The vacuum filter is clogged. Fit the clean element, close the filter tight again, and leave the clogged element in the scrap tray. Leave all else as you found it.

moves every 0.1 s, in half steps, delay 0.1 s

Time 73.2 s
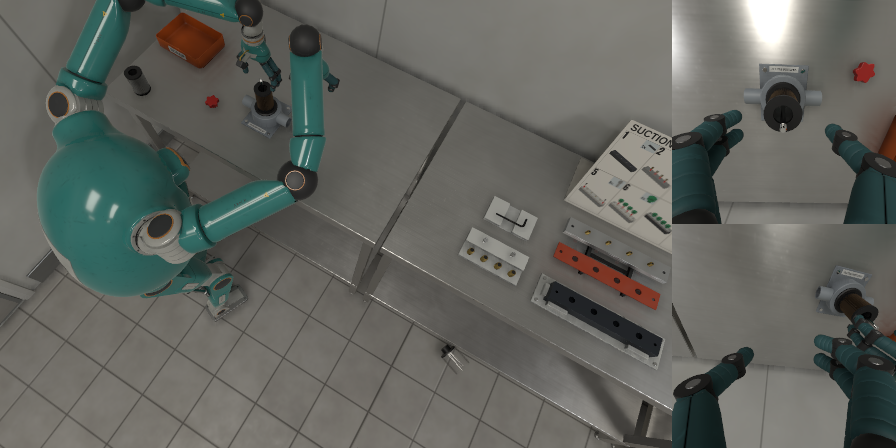C567 R497723449509594533404500527067t500457646i512541647m488541647e488705365 L454747476500600501415500552092t500555645i512446647m488446646e380681480

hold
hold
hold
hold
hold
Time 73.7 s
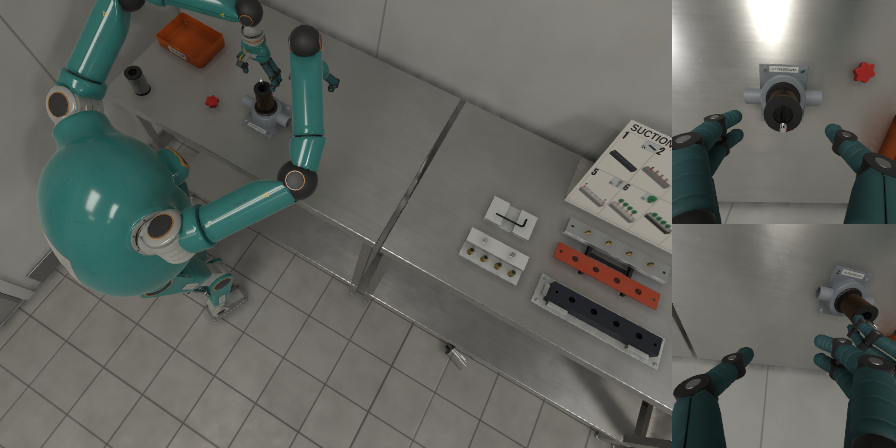C567 R497723449509594533404500527067t500457646i512541647m488541647e488705365 L454747476500600501415500552092t500555645i512446647m488446646e380681480

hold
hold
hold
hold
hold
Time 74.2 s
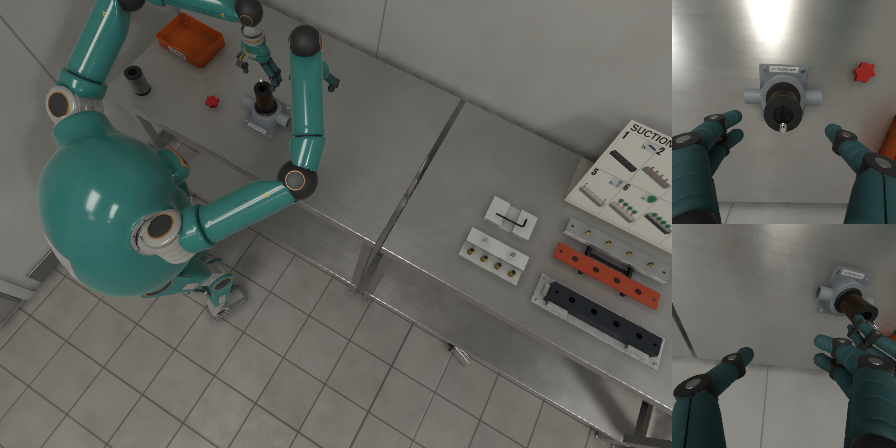C567 R497723449509594533404500527067t500457646i512541647m488541647e488705365 L454747476500600501415500552092t500555645i512446647m488446646e380681480

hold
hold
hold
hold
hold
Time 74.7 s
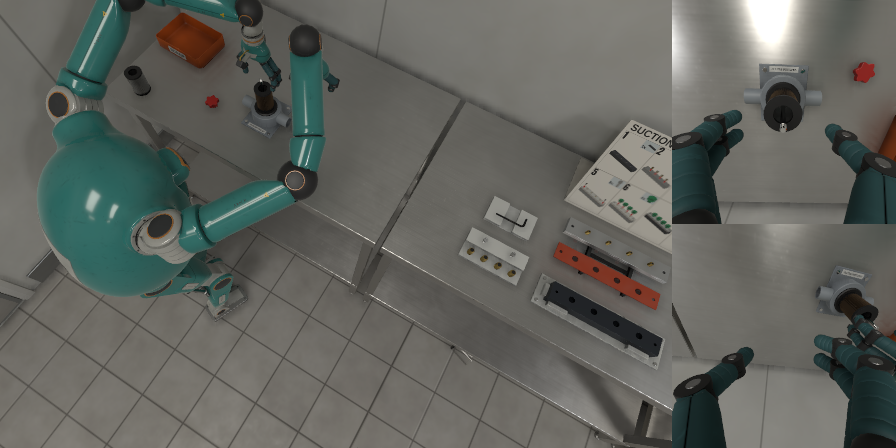C567 R497723449509594533404500527067t500457646i512541647m488541647e488705365 L454747476500600501415500552092t500555645i512446647m488446646e380681480

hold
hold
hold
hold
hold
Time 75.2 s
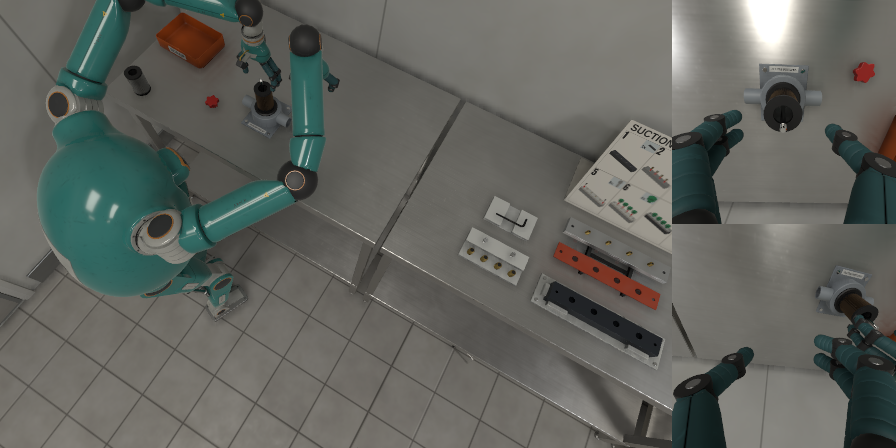C567 R497723449509594533404500527067t500457646i512541647m488541647e488705365 L454747476500600501415500552092t500555645i512446647m488446646e380681480

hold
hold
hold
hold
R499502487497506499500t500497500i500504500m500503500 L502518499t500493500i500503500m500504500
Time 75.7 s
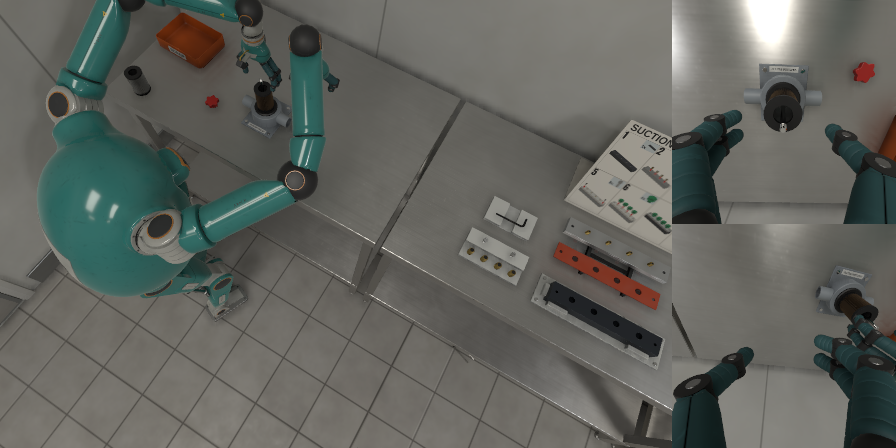C567 R497723449509594533404500527067t500457646i512541647m488541647e488705365 L454747476500600501415500552092t500555645i512446647m488446646e380681480

R495504470493514500500t500488500i500512500m500512500 L503536501t500485500i500512500m500512500
R492506453491522501500t500481500i500520500m500520500e507484470 L503556501t500487500i500512500m500512500
R489506441487528501500t500478500i500523500m500523500e503468453 L502566499t500493500i500512500m500512500
R486508433485532502500i500517500m500517500e499460451 L500558500i500512500m500512500
R487508430485534502500t500490499i500509499m500509499e497460450 L500540500t500498500i500512500m500512500
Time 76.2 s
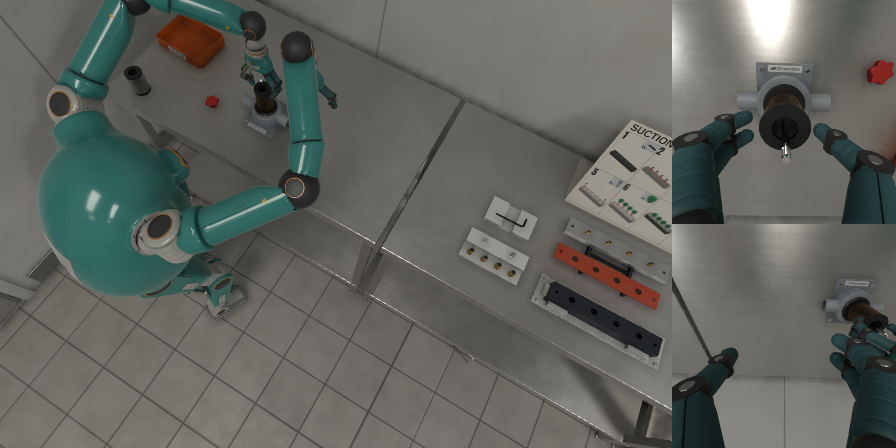C567 R495725435515597521412503547115t500434646i512566647m488566647e489700355 L454761476500600501415499552063t500542645i512461647m488462646e382686482

R488508432485534502500e495466456 L500520500t500494500i500512500m500512500
R488510432485534502500e493468459 Lt500489500i500505500m500505500
R488508432484534501500e489464457 Lt500488500i500505500m500505500
R488508432484532501500e487462456 Lt500488498i500510498m500510498
R488510432485532502500t500501500e488466458 Lt500476493i500522494m500522494
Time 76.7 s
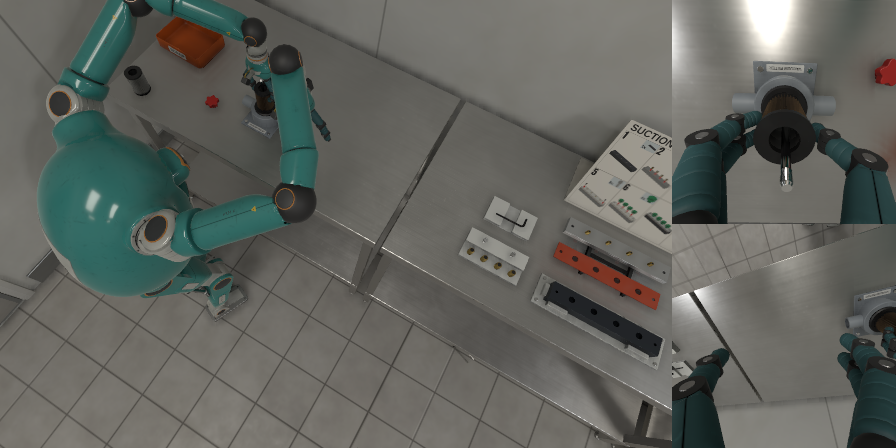C567 R492727416519598502432511572123t500429645i512569646m488569647e487690343 L454764476500600501415500552050t500536646i512469647m488469647e382687483

R489506431485534502500e484464460 Lt500465487i500531489m500531489
R489508431485534502500e481464462 Le501496497
R488510432485534502500e480468461 Lt500464486i500531489m500531489
R488514432483534504500e481474467 L498504501498500501500
R488504432484532501500e479472466 L500494500t500464486
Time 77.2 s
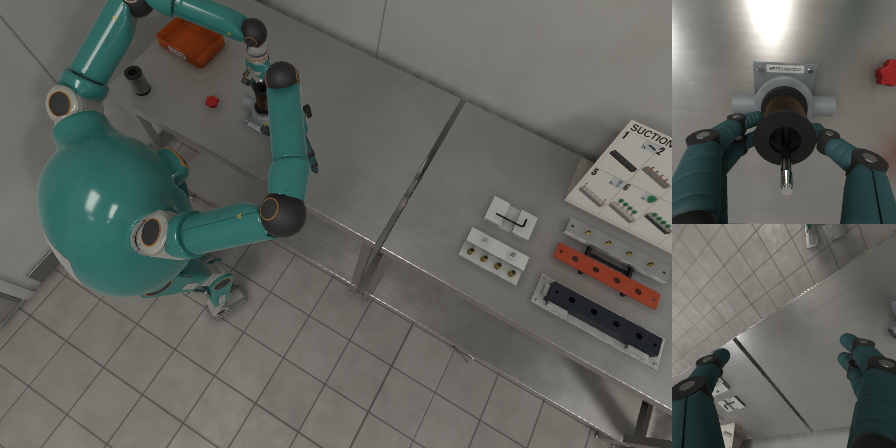C567 R489730396515597483458522588122t500430645i512569646m488569646e482681331 L454763476500600500415500552048t500535645i512470646m488470646e382687483

R489508431484532501500e480476468 L500478500
R489508431485534502500e477476465 L500456500
R489508431485534502500e480482465 L500426500
R489510434485532502500e480484465 L500408500
R489510438487530501500e466466472 L502404499
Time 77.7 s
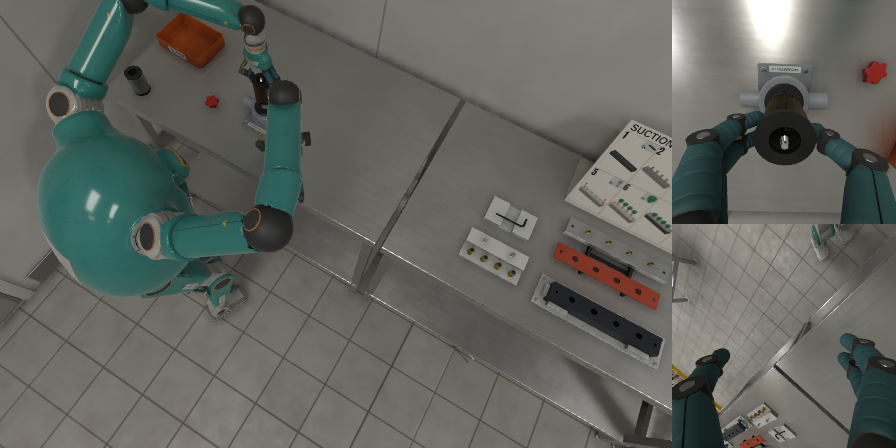C567 R485732376505594466486534593122t500430645i512569646m488569646e476675322 L454749476500600500415500552048t500535645i512470646m488470646e380682481

R491508444488528500500e450450482 L502410499
R494506454488524500500e454454491 L500422500
R496504464491518501500e468470494 L498434501
R498502478496510500500e481482496 L492446510
L481462519
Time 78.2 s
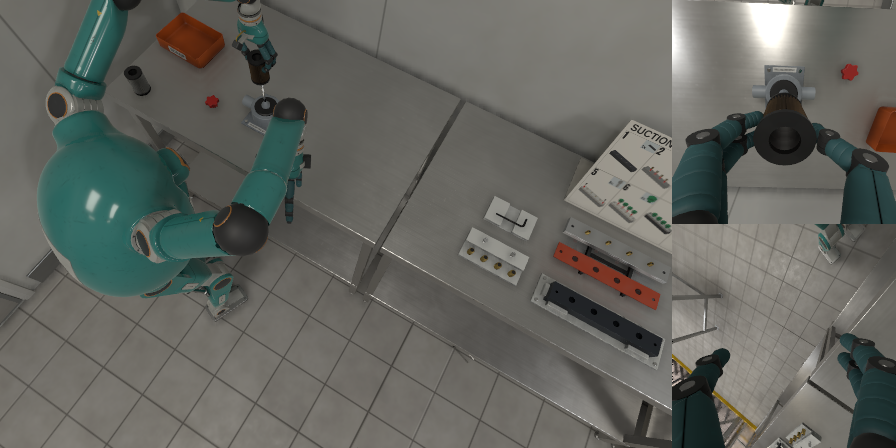C567 R484733365498591458504542591122t500430645i512569646m488569646e466666318 L454728477500600500415500552048t500535645i512470646m488470646e379676476

L467478533
L455492545
L440498559
L431500570
L426508573
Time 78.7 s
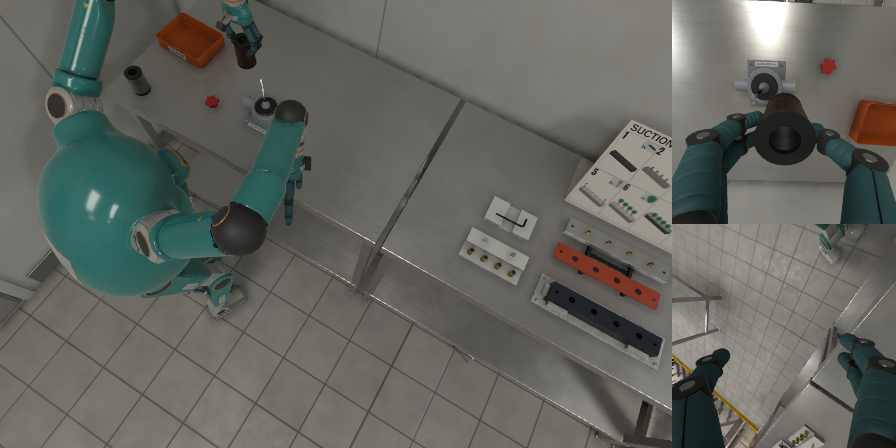C567 R484733365498591458504542591122t500430645i512569646m488569646e466666318 L440725490500600500415500552048t500535645i512470646m488470646e366675484

L424518574
L427530572
L429540571
L430546568
L431546567
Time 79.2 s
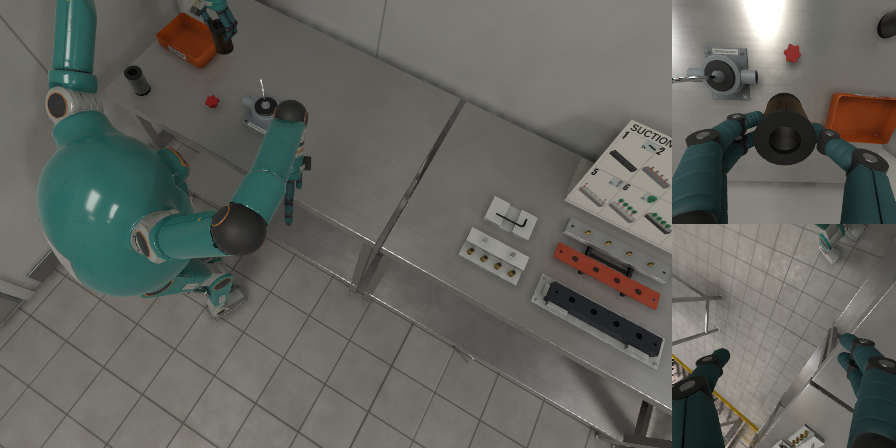C567 R484733365498591458504542591122t500430645i512569646m488569646e466666318 L419734510500600500415500552048t500535645i512470646m488470646e347681493

L431546567e444526519
L431548567e448522514
L431546567
L431546567
L431552567
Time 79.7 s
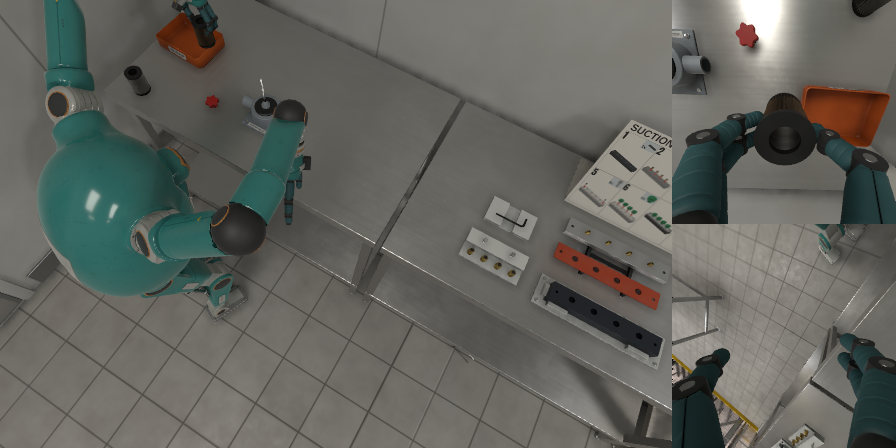C567 R484733365498591458504542591122t500430645i512569646m488569646e466665318 L400748529500600500415500552048t500535645i512470646m488470646e332688498

L431548567
L433546566
L435544562
L448536552
L463526538
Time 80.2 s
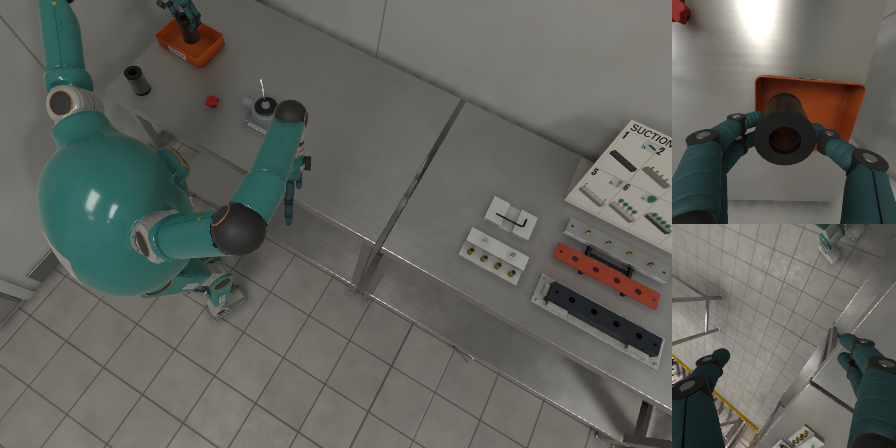C567 R484733365498591458504542591122t500430645i512569646m488569646e466665318 L382760546500600500415500552048t500535645i512470646m488470646e324696500

L480514520
L493504507
hold
hold
hold
hold
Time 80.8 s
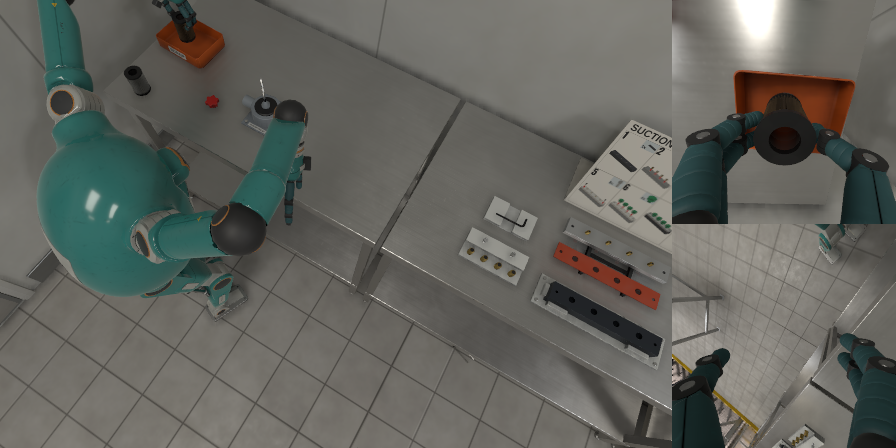C567 R484733365498591458504542591122t500430645i512569646m488569646e466665318 L380762549500600500415500552048t500535645i512470646m488470646e323697500

hold
L502500499
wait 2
L500520500
L500542500e507504503
L500558500
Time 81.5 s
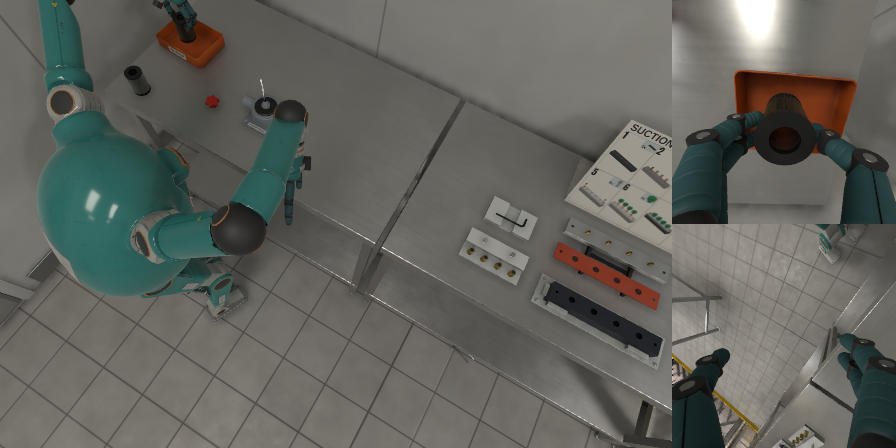C567 R484733365498591458504542591122t500430645i512569646m488569646e466665318 L380765548500600500415500552048t500535645i512470646m488470646e324697501

L502560499
L500548500
L500530500
L500514500
hold
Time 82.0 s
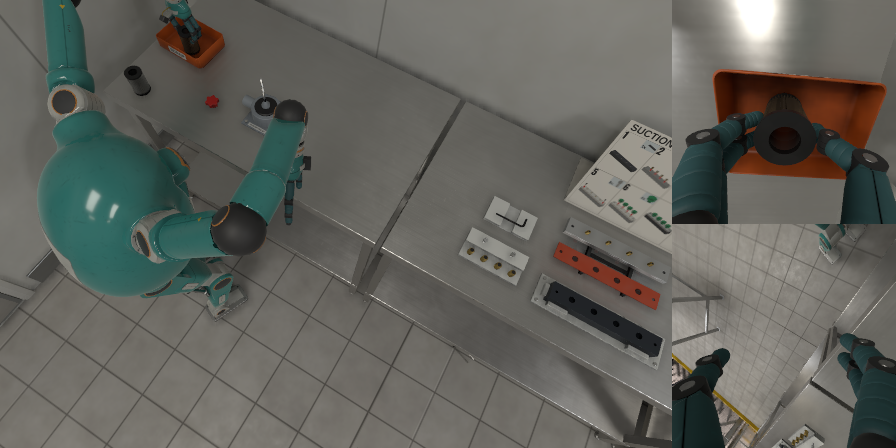C567 R484733365498591458504542591122t500430645i512569646m488569646e466666318 L380777548500600500415500552048t500535645i512470646m488470646e325700502

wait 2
Lt500472491i500524493m500524493
L500500500t500490498i500508498m500508498
Lt500501500i500499500m500499500
L500496500t500502500i500498500m500498500
L500480500t500502500i500497500m500497500
L498462497t500503500i500496500m500496500
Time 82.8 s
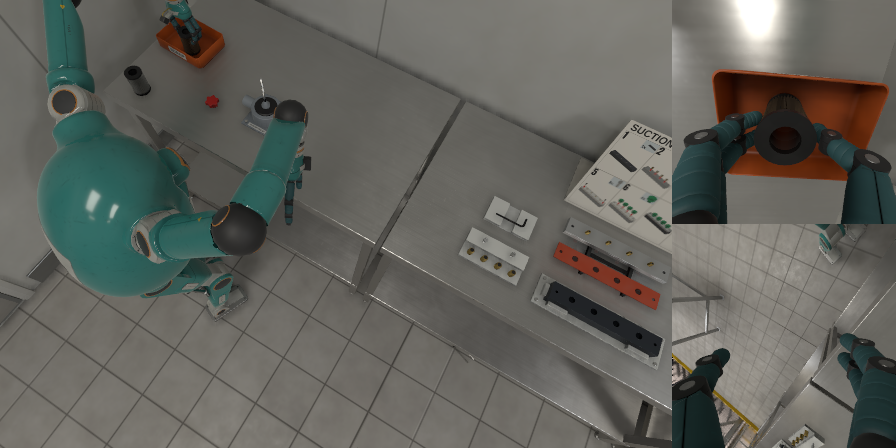C567 R484733365498591458504542591122t500430645i512569646m488569646e466666318 L380776548499600500415500552053t500538645i512468647m488468646e325700502

L489448486t500512500i500486500m500486500
L476446470t500519500i500479500m500479500
L457464451t500513500
L444488434
L437500424
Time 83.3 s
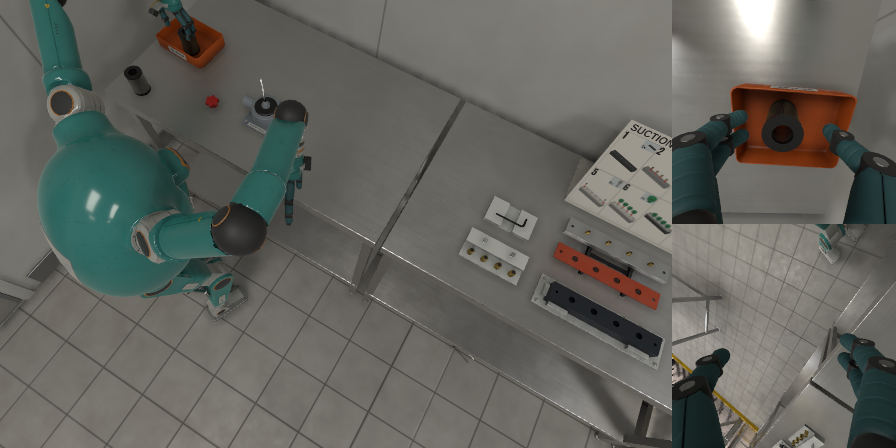C567 R484733365498591458504542591122t500430645i512569646m488569646e466666318 L373765540500600500415500552090t500555645i512448647m488448647e309699497

L437502424
L437502424
L437500424
L437498424e424552456
L438498425e429558452
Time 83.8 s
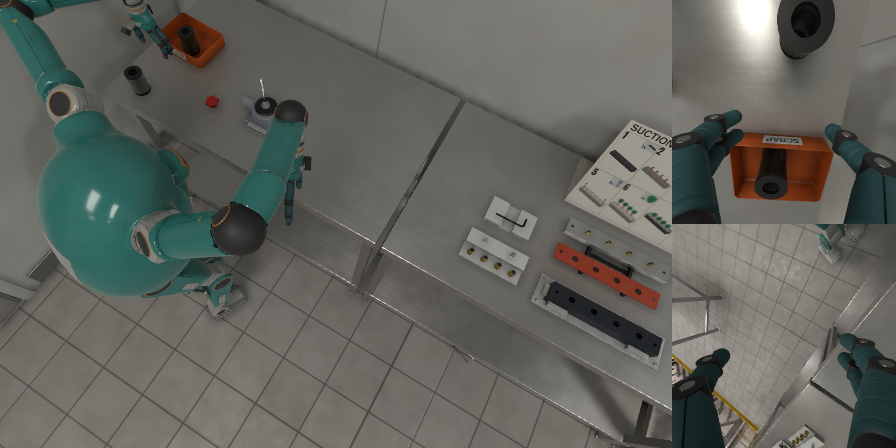C567 R484733365498591458504542591122t500430645i512569646m488569646e466666318 L356765519500600501415500552092t500555645i512446647m488446646e286711485

L442500428
L445500433
L458498449e459520455
L471498466e474500467
L487500483498500501500e487496483
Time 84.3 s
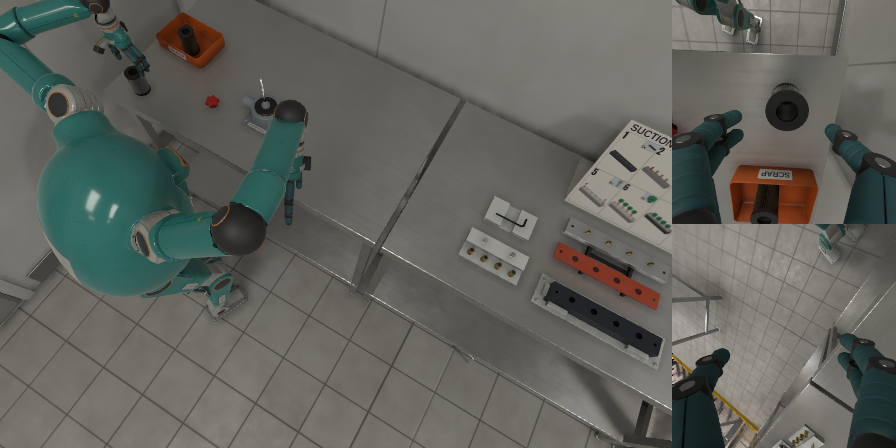C567 R484734365498591458504542591122t500430645i512569646m488569646e466666318 L342765501500600500415500552092t500555645i512446647m488446646e273720473

hold
hold
hold
hold
hold
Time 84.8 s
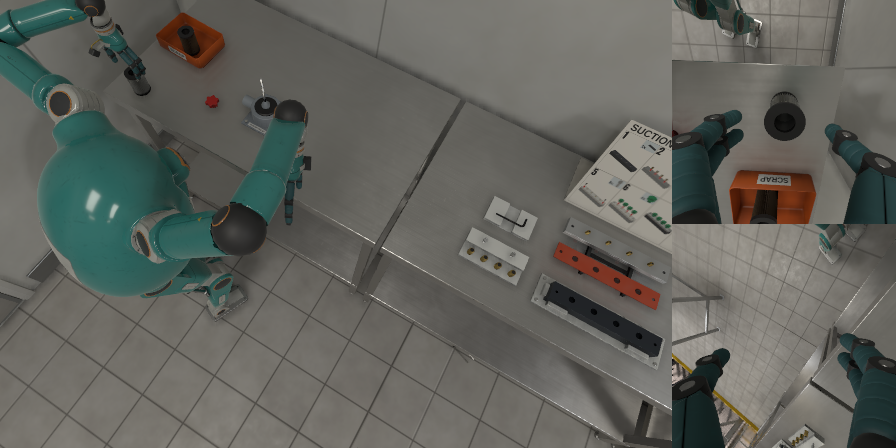C567 R484733365498591458504542591122t500430645i512569646m488569646e466666318 L341765500500600500415500552092t500555645i512446647m488446646e273719472

hold
L500512504t500489500i500508500m500509500
L503528508t500486500i500512500m500512500
L504542510i500512500m500512500
L504550507i500512500m500512500
L502544503i500512500m500512500
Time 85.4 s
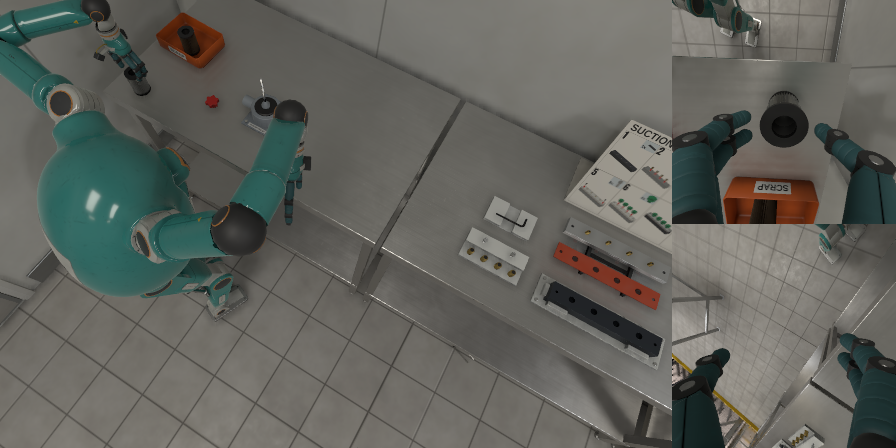C567 R484733365498591458504542591122t500430645i512569646m488569646e466666318 L342774502500600500415500552065t500542645i512459647m488460646e273718472

L500532500t500497500i500512500m500512500e500506500
L500516500t500491500i500511500m500510500
Lt500488500i500505500m500505500
Lt500499500i500501500m500501500
Lt500487497i500511497m500511497
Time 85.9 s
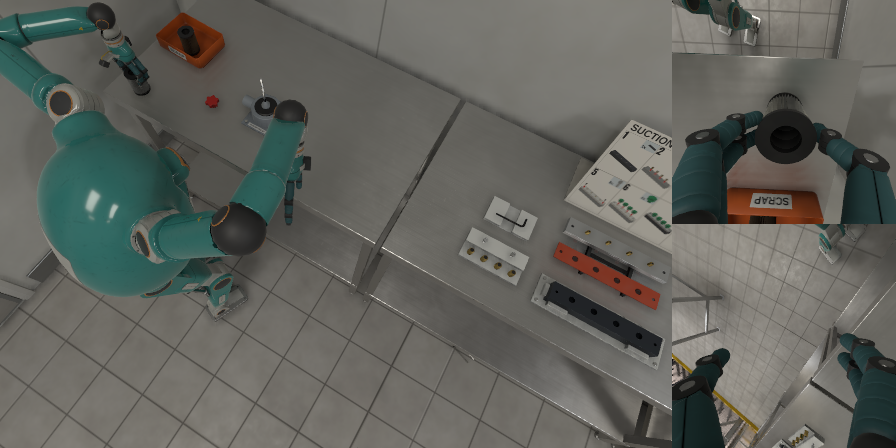C567 R484733365498591458504542591122t500430645i512569646m488569646e466666318 L342778502500600500415500552051t500537646i512469647m488469647e273719472

Lt500474492i500522493m500522493
Lt500464487i500529490m500529490
hold
Lt500464486i500529490m500530490
hold
L500500500t500464487
hold
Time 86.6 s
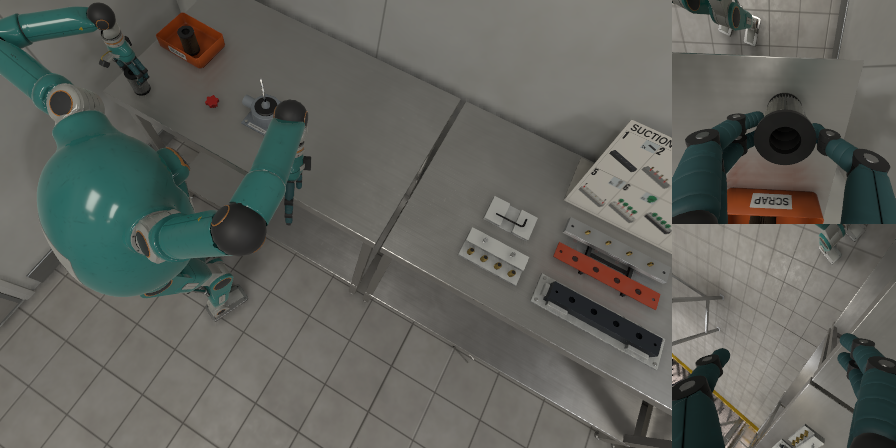C567 R484733365498591458504542591122t500430645i512569646m488569646e466666318 L342778502500600500415500552048t500535645i512471646m488470646e273719472

L500498500
L500480500
L500460500
L502434499
L506414498e511496514
L518408495e522490527
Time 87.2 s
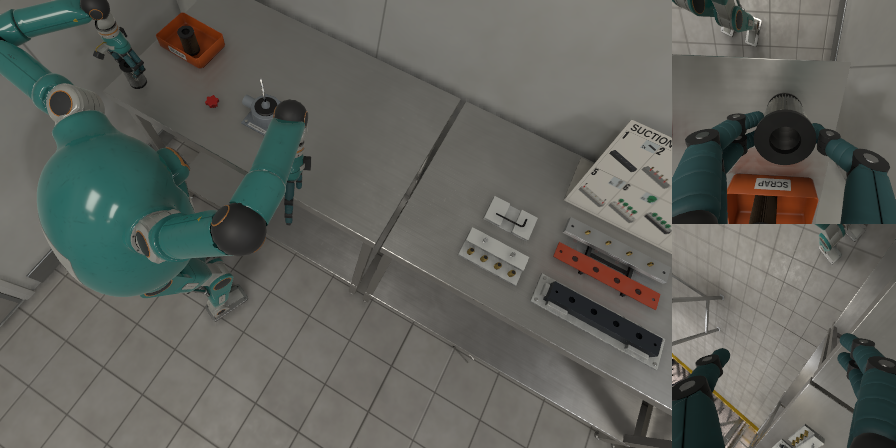C567 R484733365498591458504542591122t500430645i512569646m488569646e466666318 L342764501500600500415500552048t500535645i512471646m488470646e274718473

L535410492e534476538
L556420488
L571432485
L583446481
L589458479
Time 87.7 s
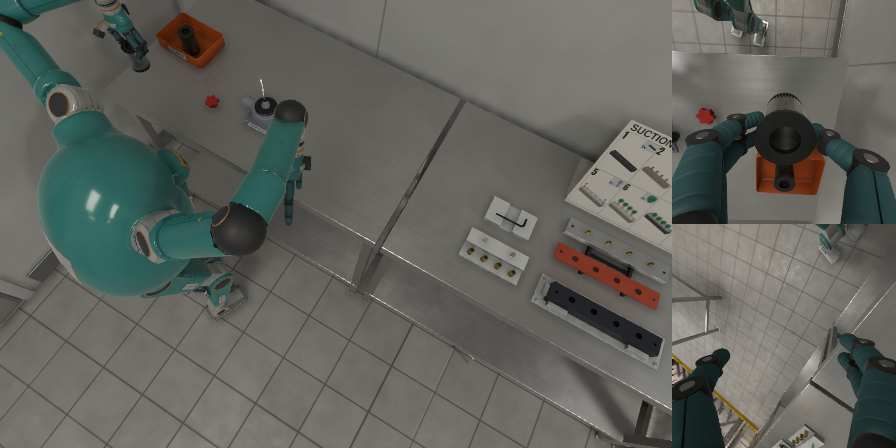C567 R484733365498591458504542591122t500430645i512569646m488569646e466666318 L358744498500600500415500552047t500535645i512471646m488470646e288707486

L593462479
L591462480
L593462479
L592464477e585444515
L592466477e586448509
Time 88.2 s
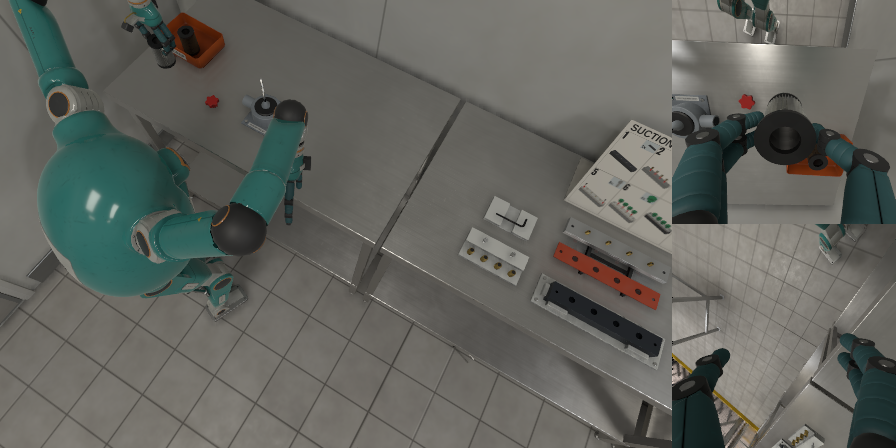C567 R484733365498591458504542591122t500430645i512569646m488569646e466666318 L384733492499600500415500552047t500535645i512471646m488470646e312692494

L593466479e589456505
L596476479e593462500
L598480478
L597482477
L598486476
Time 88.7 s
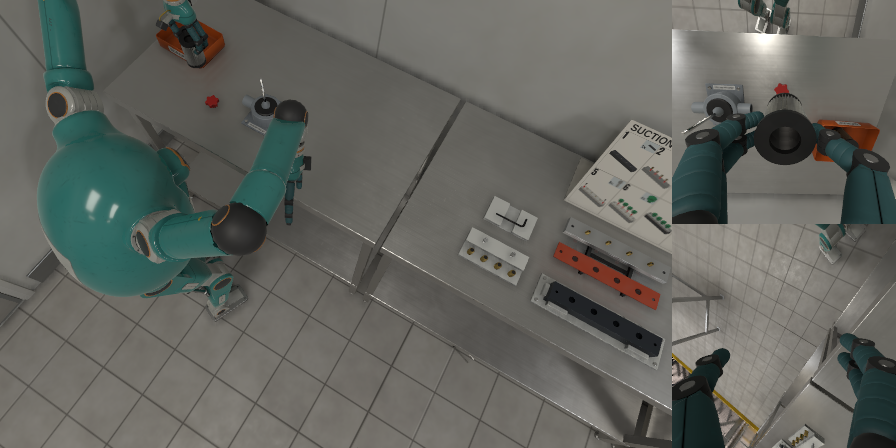C567 R484733365498591458504542591122t500430645i512569646m488569646e466666318 L411726486499600500415500552047t500535645i512471646m488470646e338682494

L599494477
L599500477
L599502477
L597502477
L594500476
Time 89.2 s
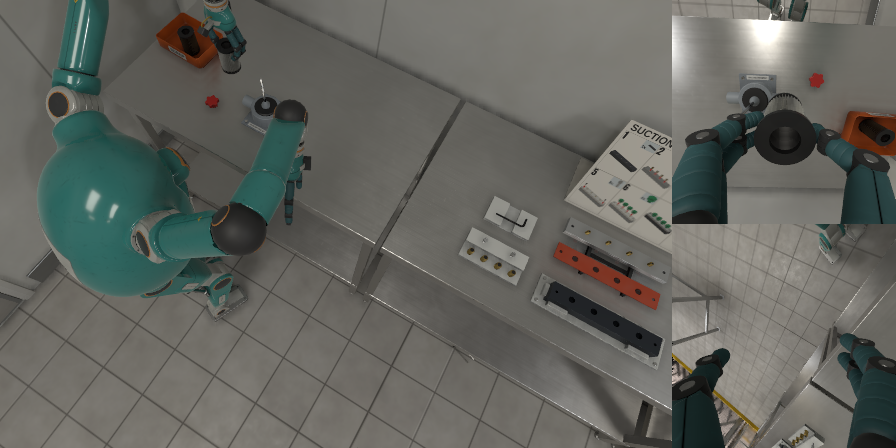C567 R484733365498591458504542591122t500430645i512569646m488569646e466666318 L438726480499600500415500552047t500535645i512471646m488470646e365680488

L589502479
L569502485
L546502490
L521500496
hold
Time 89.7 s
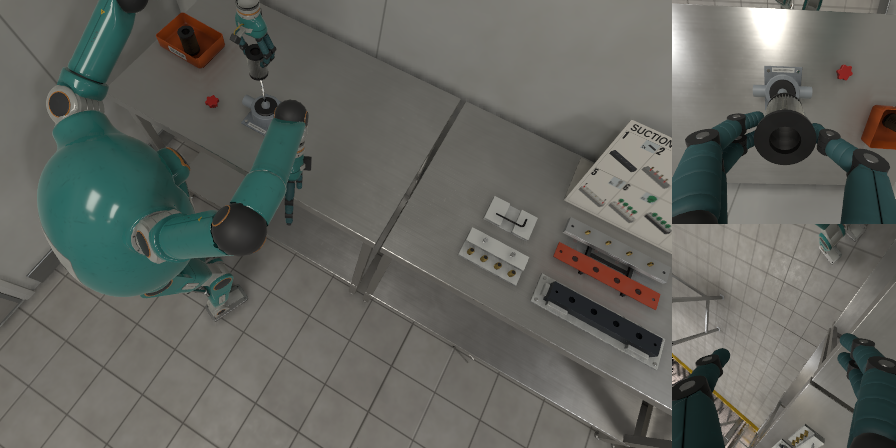C567 R484733365498591458504542591122t500430645i512569646m488569646e466666318 L454726476499600500415500552047t500535645i512471646m488470646e381682480

L500498500
hold
L500502500
L499516498
L500534500
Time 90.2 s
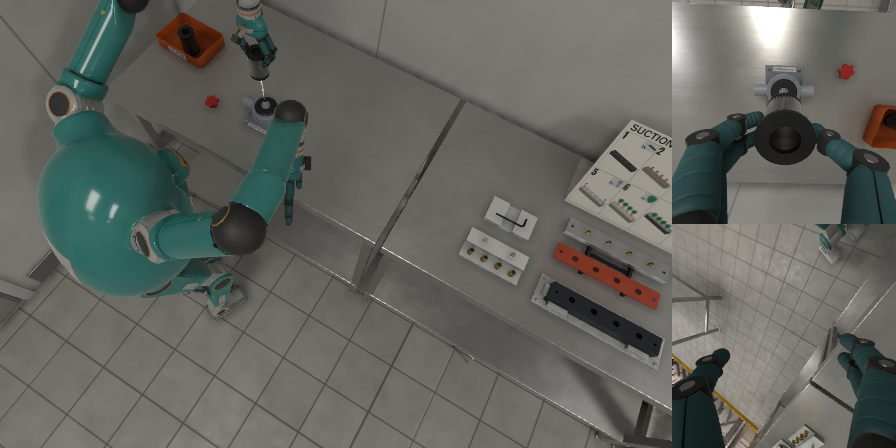C567 R484733365498591458504542591122t500430645i512569646m488569646e466666318 L454727476500600500415500552047t500535645i512471646m488470646e381682481

L500558500
L500576500e493520519
L500584500
L498586501
L498584501
